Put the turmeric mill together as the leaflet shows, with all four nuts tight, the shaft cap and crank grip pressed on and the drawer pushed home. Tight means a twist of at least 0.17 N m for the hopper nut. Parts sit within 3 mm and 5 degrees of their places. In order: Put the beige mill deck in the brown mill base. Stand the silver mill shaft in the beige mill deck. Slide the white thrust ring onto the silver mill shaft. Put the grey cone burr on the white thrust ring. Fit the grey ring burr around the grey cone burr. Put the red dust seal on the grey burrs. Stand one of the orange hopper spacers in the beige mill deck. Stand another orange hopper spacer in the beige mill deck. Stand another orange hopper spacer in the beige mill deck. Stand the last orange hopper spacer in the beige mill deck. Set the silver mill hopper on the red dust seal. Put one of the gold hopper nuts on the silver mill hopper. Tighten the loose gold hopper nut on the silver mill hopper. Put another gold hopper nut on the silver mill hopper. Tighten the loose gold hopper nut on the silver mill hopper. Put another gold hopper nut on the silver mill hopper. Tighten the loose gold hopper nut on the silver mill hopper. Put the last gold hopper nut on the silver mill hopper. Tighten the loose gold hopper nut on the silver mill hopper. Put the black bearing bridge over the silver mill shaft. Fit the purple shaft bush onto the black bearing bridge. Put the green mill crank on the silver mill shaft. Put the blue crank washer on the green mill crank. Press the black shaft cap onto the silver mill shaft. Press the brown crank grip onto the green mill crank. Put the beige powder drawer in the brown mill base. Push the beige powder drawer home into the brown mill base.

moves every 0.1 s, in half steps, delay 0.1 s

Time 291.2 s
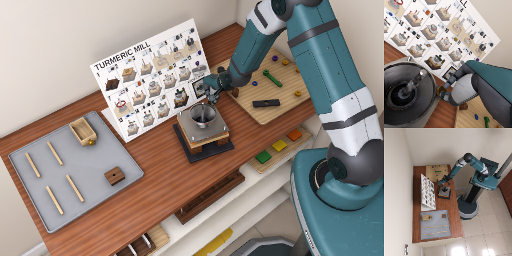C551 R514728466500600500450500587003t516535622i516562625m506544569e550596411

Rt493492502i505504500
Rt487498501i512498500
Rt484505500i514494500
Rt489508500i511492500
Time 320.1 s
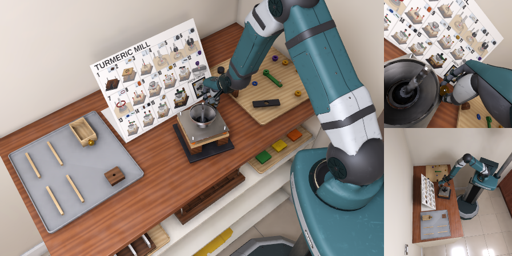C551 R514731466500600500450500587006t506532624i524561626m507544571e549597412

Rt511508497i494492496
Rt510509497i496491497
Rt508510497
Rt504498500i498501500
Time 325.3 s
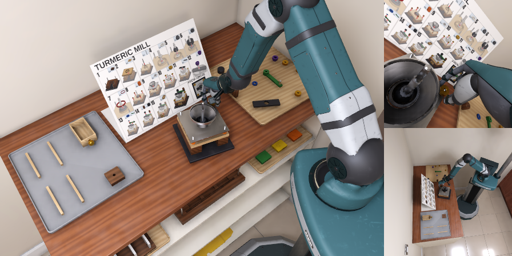C551 R514731466500600500450500587001t501534624i530558625m507544571e549597412

Rt509506500i495492498
Rt508505499i495493498
Rt509505499i495493497
Rt510505498i494494497
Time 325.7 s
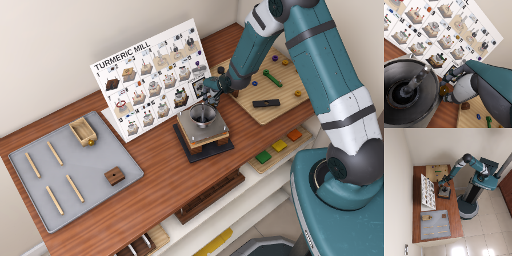C551 R514731466500600500450500587002t504534624i527558626m507544571e549597412

Rt510506498i493493497
Rt511507497i493493496
Rt511508497i494492496
Rt510509497i495491497
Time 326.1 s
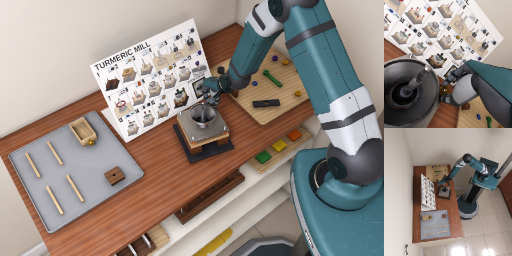C551 R514731466500600500450500587008t510530624i519562625m507544571e549597412

Rt509510497
Rt504498500i498501500
Rt503495500i499504500
Rt501495500
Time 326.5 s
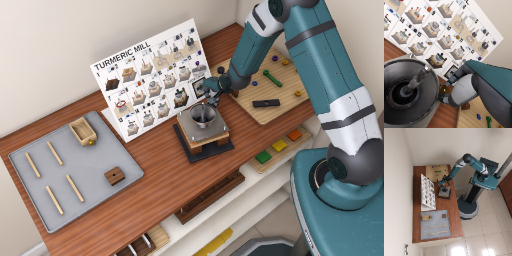C551 R514731466500600500450500587012t516527624i515565626m507544571e549597412

Rt496497500i503503500
Rt489500500i510499500
Rt484505500i514495500
Rt485507500i513493500
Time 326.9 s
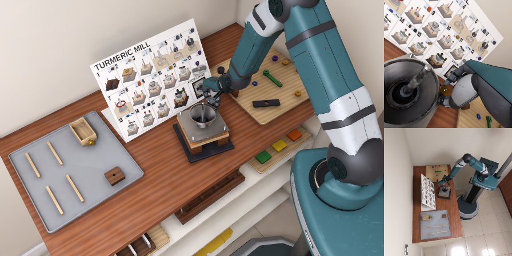C551 R514731466500600500450500587014t507526624i524566626m507544571e549597412

Rt493509499i506492499
Rt502510499i499491498
Rt508512499i494489497
Rt510507500
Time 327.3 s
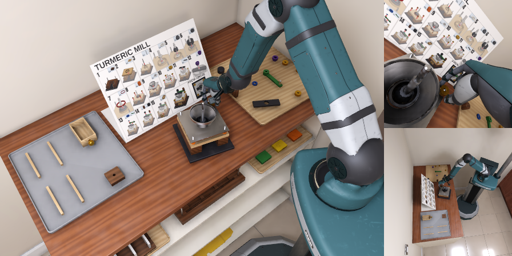C551 R514731466500600500450500587001t501535624i529558625m507544571e549597412

hold
Rt509505499i495493497
Rt510505499i494493497
Rt511505498i493493497
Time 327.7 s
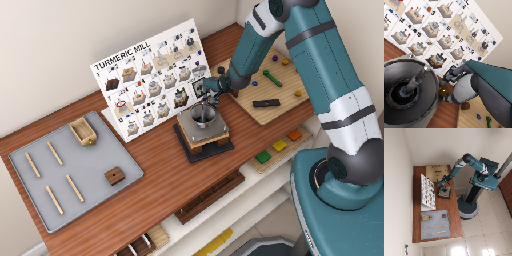C551 R514731466500600500450500587003t503534624i526559625m507544571e549597412

Rt512505498i493493497
Rt513506498i493492497
Rt512508498i494491497
Rt512509498
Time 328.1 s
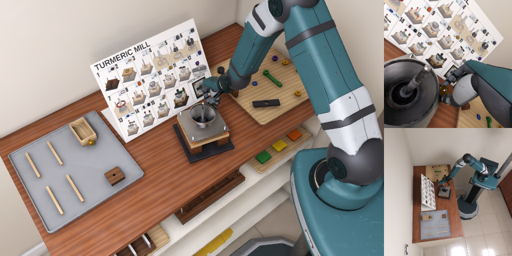C551 R514731466500600500450500587008t509530624i518562626m507544571e549597412

Rt508498500i498501500
Rt507496500i499503500
Rt506494500i499505500
Rt500496500i501503500
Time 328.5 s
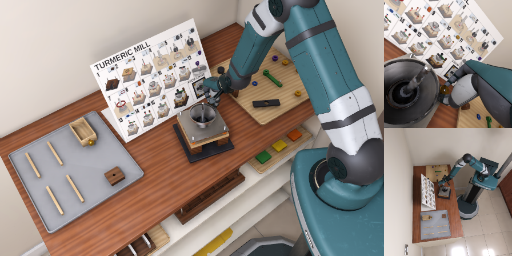C551 R514731466500600500450500587013t516527624i515566626m507544571e549597412

Rt492498500i507501500
Rt485503500i513497500
Rt484507500i515493500
Rt490509500i509492499
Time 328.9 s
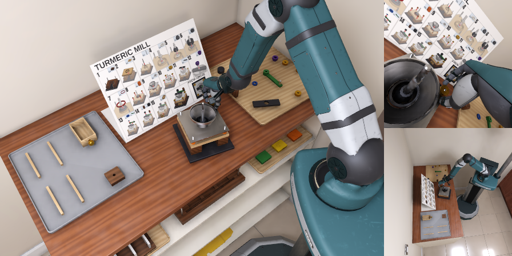C551 R514731466500600500450500587013t503527624i527565626m507544571e549597412

Rt499510499i501491498
Rt506511499i495489497
Rt509511498i494489497
Rt509506500i495492498
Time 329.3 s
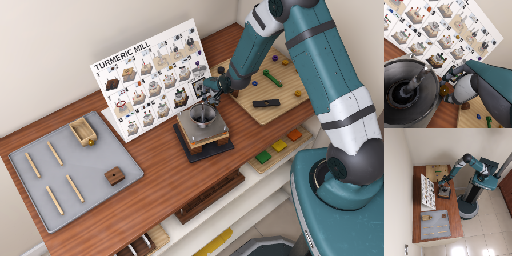C551 R514731466500600500450500587000t502536624i529558625m507544571e549597412

Rt509505500i495493498
Rt510504499i494493497
Rt511505499i494493497
Rt512505498i493493497
Rt513506498i493493497
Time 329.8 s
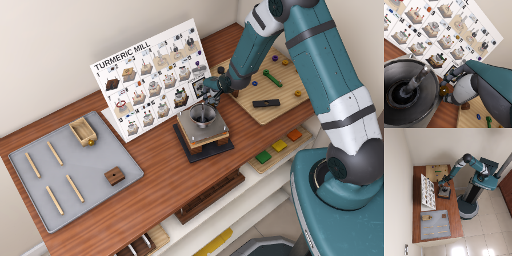C551 R514731466500600500450500587004t504533624i525560626m507544571e549597412

Rt513507498i494492497
Ri495491497
Rt511509497
Rt507498500i497502500
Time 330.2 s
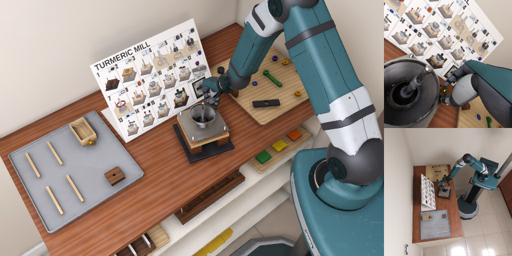C551 R514731466500600500450500586009t510530624i517563626m507544571e549597412

Rt506495500i498505500
Rt504495500
Rt496497500i505502500
Rt488501500i511498500
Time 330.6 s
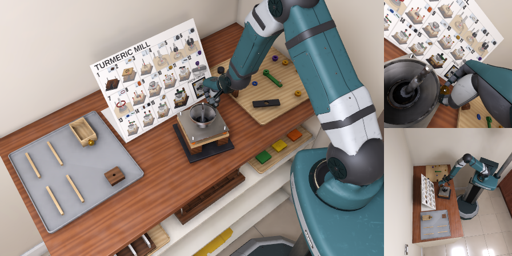C551 R514731466500600500450500587016t516525624i515567626m507544571e549597412

Rt484506500i515494500
Rt487508500i512492499
Rt495509500i505492499
Rt504510499i498490498
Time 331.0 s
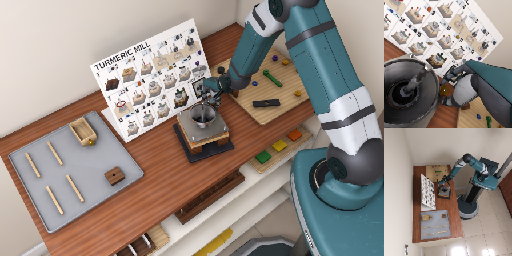C551 R514731466500600500450500587008t500530624i531561626m507544571e549597412

Rt509511499i494489497
Rt509507500i494492498
Rt508505500
Rt508505499i494494497
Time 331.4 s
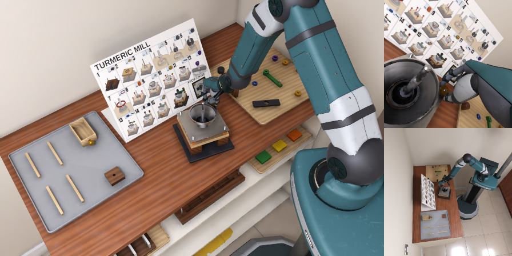C551 R514731466500600500450500587001t503535624i528558626m507544571e549597412

Rt510505498i494494497
Rt511505498i493494497
Rt513505498i493493497
Rt514506498i494493497
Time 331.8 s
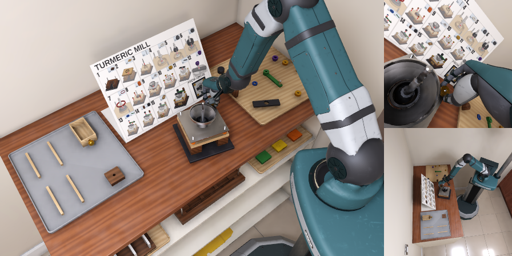C551 R514731466500600500450500586005t504533623i522561626m507544571e549597412

Rt515507498i495492497
hold
Rt510498501i496501500
Rt509495501i498504500
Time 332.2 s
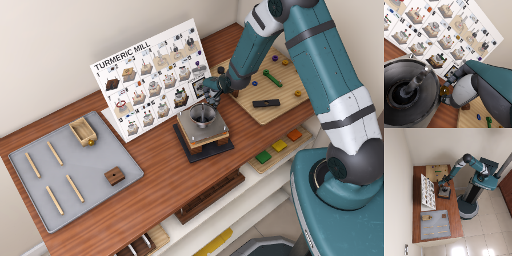C551 R514731466500600500450500586008t510530624i516563626m507544571e549597413

Rt507494500i498505500
Rt499496500i502503500
Rt491499500i509500500
Rt485504500i514496500
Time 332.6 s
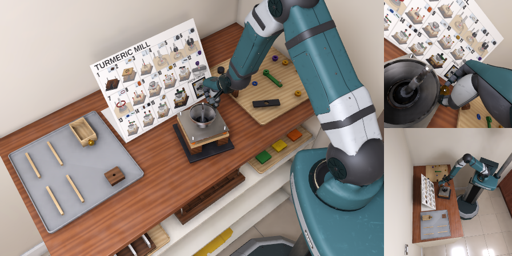C551 R514731466500600500450500587016t513524624i518567626m507544571e549597412

Rt485508500i514493500
Rt492509499i508492499
Rt500510499i500491498
Rt507511499i494489497
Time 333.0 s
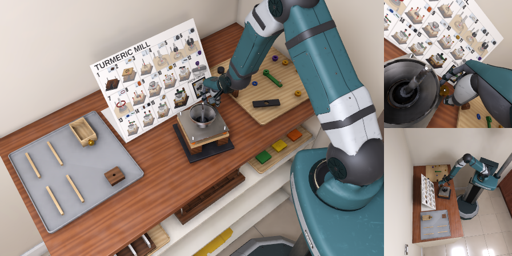C551 R514731466500600500450500587003t500533624i531559625m507544571e549597412

Rt508510499i493490497
Rt509505500i495492498
Ri495493497
Rt510505499i495493497
Rt511505498i494493497
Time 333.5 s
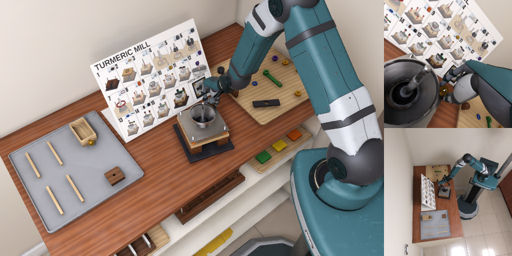C551 R514731466500600500450500587002t503535624i527559625m507544571e549597412

Rt512505498i493493497
Rt512506498i493493497
Rt513507498i494492497
Ri496491497
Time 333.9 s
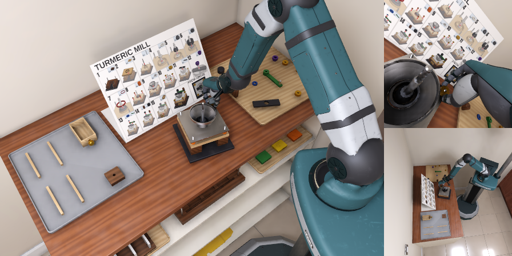C551 R514731466500600500450500586007t506531623i520562626m507544571e549597412

hold
Rt509506499i498494498
Rt508499500i498501499
Rt507494500i499505500
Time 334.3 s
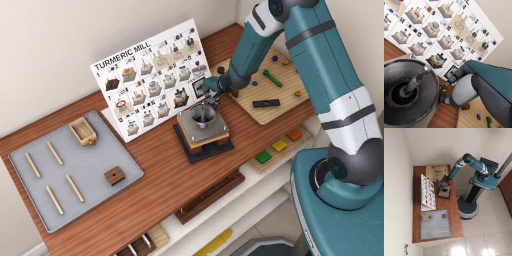C551 R514731466500600500450500586009t510530624i516563626m507544571e549597412

hold
Rt502496500
Rt499498500
hold
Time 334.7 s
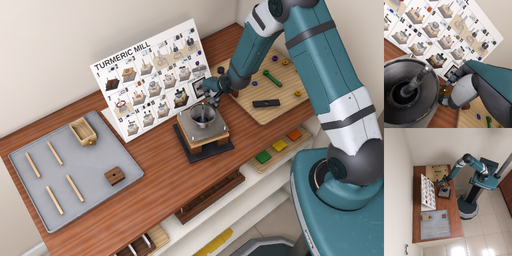C551 R514731466500600500450500587017t516524624i515567626m507544571e549597412

Rt500501500
Rt500501500i500501500m500500502
Rm499499504
Rt499500501i500501500
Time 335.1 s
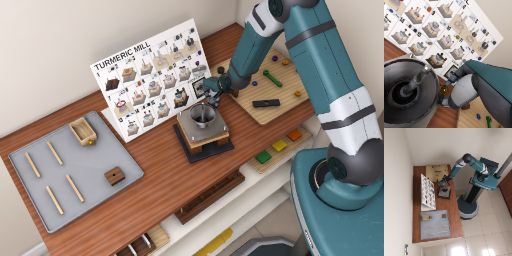C551 R514731466500600500450500587016t516525624i515568626m507544572e549597412

Rt499498501i500503500
R500502500
Rt500499500
hold
hold
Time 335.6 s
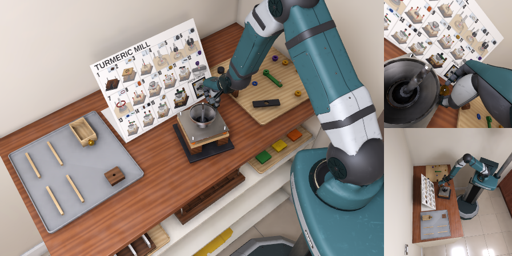C551 R514731466500600500450500587019t515523625i515571626m506543574e549598413

R500502500
hold
hold
R500504500
hold
hold
hold
R500506500
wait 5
R500504500
R498502501
R498500501
hold
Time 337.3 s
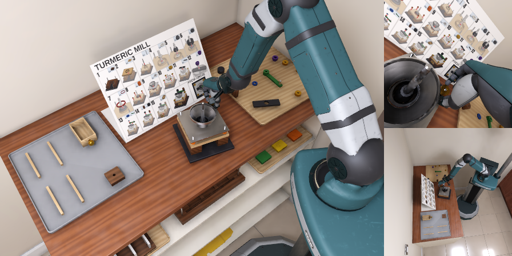C551 R514731466500600500450501587019t515523624i516572626m506543574e549598413

R500498500
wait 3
Rt500506500i500494500
hold
Ri500494500
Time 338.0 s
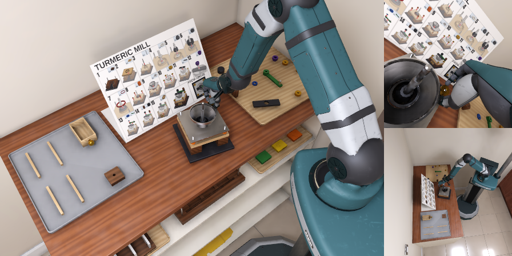C551 R514731466500600500450500587016t515525625i515569626m506543574e549597413

Rt500505500i500494500
Rt500499500i500494500
Rt500501499i500498499
Rt500505499i501494498m500500499
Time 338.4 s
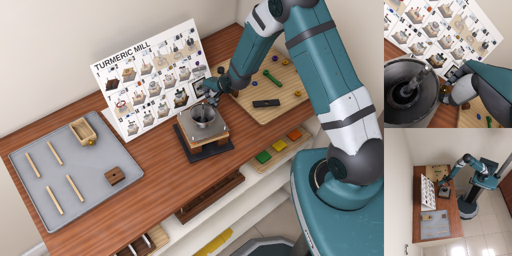C551 R514731466500600500450500587011t515528624i515564626m506543574e549597412

Rt501510497i502490496m501500497
Rt501512497i502488496
Rm500500497
R500498500t501511497m500500497
Rm500500497
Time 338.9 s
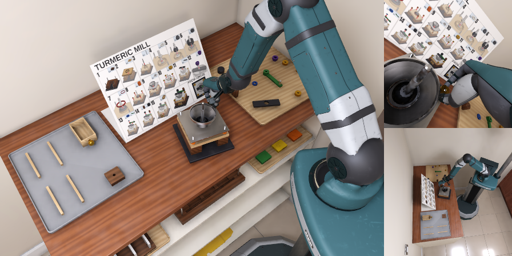C551 R514731466500600500450500587009t515529624i516563625m506543571e549597413

Rm500500497
hold
Rm500500497
hold
hold
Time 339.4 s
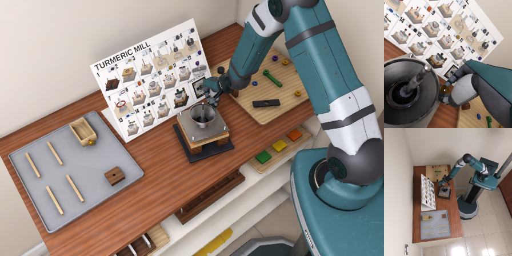C551 R514731466500600500450500587009t516529624i516563625m507543566e549597413

Rm500500497
hold
hold
Rm500501499
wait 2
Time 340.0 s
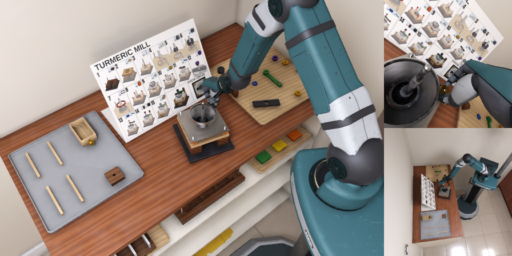C551 R514731466500600500450500587010t516529624i516563625m507544563e549597413

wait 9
Rt501504499i501496499m500500501
Rt500496500i500504500m500500502
Rt498495500i501505500m500500503
Rt493497500i506503500m500500503
Rt488502500i512498500m500500503
Rt486506500i514494500
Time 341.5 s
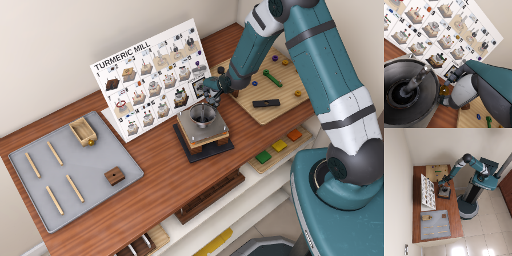C551 R514731466500600500450500587015t510525624i522567625m507544567e549597412

Rt490508500i510492500m500500502
Rt497509500i502492499
Rt505511499i496490498
Rt508511499i493489497m500500501
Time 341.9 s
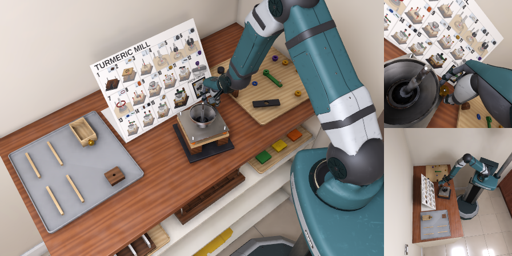C551 R514731466500600500450500587002t501534624i530558625m507544569e549597412

Rt510507500i495492498
Rt510506499i495493497
Rt510506499i495493497
Rt511506498i494493497
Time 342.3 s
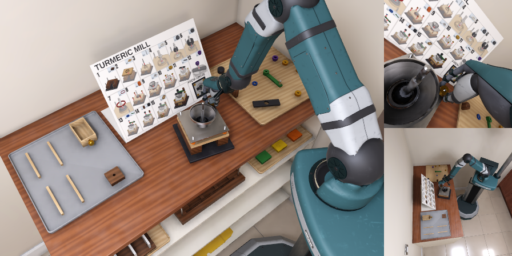C551 R514731466500600500450500587002t503534624i527559625m507544569e549597412

Rt512506498i493493497m500500501
Rt513507498i493493497
Rt513508498i494492497
Rt513509498i495491497
